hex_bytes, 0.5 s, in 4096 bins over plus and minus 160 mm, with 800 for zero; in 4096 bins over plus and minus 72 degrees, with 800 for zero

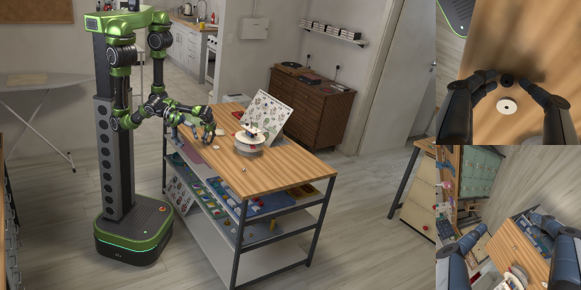R -76 768 1480, 56 78 -29, -75 62 22, 72, tips 0 -45 145, 12 44 147, -12 44 147. L 29 1074 2064, -4 100 -6, 63 7 77, 36, tips 0 27 145, 12 -26 147, -12 -26 147. Base. Camera 1093, 4 47 88, 100 -9 0

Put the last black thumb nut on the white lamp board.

8008008008008008006C6800800800800800800800800800800800800800800800FFF80065673E80097877A80097777F800800800
